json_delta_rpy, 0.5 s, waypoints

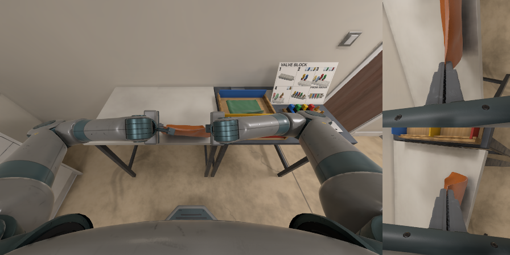R 526 -101 183, 64 0 -76, -76 0 -64, 2. L 526 153 187, 64 0 -77, -77 0 -64, 2. Base. Head 0 52. Camera 130 0 689, 61 0 -79, 0 -100 0

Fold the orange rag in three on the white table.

{"right": {"position": {"x": 0.3, "y": 0.1, "z": 1.9}, "rotation": {"roll": 0.0, "pitch": 0.7, "yaw": 0.0}, "grip": 0.00}, "left": {"position": {"x": -0.5, "y": -0.7, "z": 1.6}, "rotation": {"roll": 0.0, "pitch": 0.7, "yaw": 0.0}, "grip": 0.00}, "base": {"forward": 0.3, "left": 0.0, "turn_left": 0.0}, "head": {"pan": 0.9, "tilt": -0.1}}
